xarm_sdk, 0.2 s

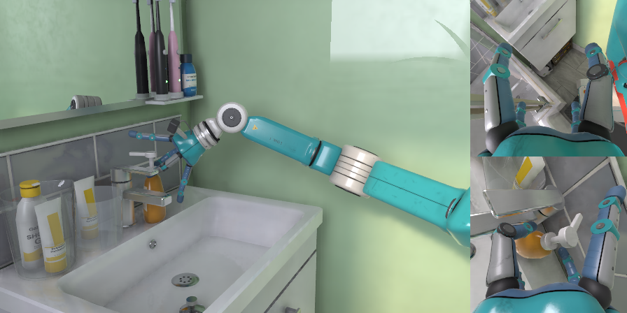R 594 -747 118, 82 -21 -54, -24 -97 0, 52, tips 0 -33 123, 93 0 112, 0 33 123, -92 0 112. L 326 42 152, 19 -78 -59, -84 -44 32, 126, tips 0 73 123, 73 0 123, 0 -73 123, -73 0 123. Camera 667 194 369, -26 -94 -24, -96 27 -2
right.set_servo_cartesian([593.6, -746.7, 118.3, 179.5, -57.6, -13.7])
right.set_gripper_position(351)
right.move_thumb(0.0, -32.6, 122.8)
right.move_index(92.7, 0.0, 111.7)
right.move_middle(0.0, 33.0, 122.9)
right.move_ring(-91.9, 0.0, 112.3)
left.set_servo_cartesian([325.6, 41.6, 152.4, 151.9, -48.0, -40.6])
left.set_gripper_position(850)
left.move_thumb(0.0, 72.7, 123.1)
left.move_index(72.8, 0.0, 123.1)
left.move_middle(0.0, -72.8, 123.1)
left.move_ring(-72.8, 0.0, 123.1)

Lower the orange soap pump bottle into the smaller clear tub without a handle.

right.set_servo_cartesian([592.3, -747.7, 118.8, 179.6, -57.7, -13.8])
right.set_gripper_position(288)
right.move_thumb(0.0, -26.2, 123.2)
right.move_index(95.8, 0.0, 108.5)
right.move_middle(0.0, 26.3, 123.2)
right.move_ring(-96.2, 0.0, 108.2)
left.set_servo_cartesian([325.5, 41.6, 152.4, 151.9, -48.1, -40.6])
